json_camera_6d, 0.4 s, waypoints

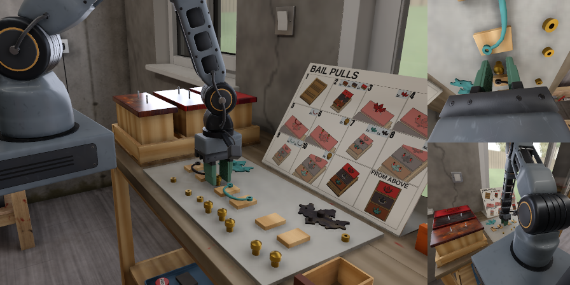R 10 79 851, 0 95 32, -87 16 -47, 28. Base. Camera 376, 0 -95 -32
{"arm": {"position": [0.010, 0.079, 0.851], "rotation": [0.493, 0.275, -0.826, -0.870, 0.156, -0.467], "gripper": 0.028}, "base": [0.000, 0.000, 0.000]}

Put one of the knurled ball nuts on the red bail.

{"arm": {"position": [0.010, 0.079, 0.851], "rotation": [0.493, 0.275, -0.826, -0.870, 0.156, -0.467], "gripper": 0.000}, "base": [0.000, 0.000, 0.000]}
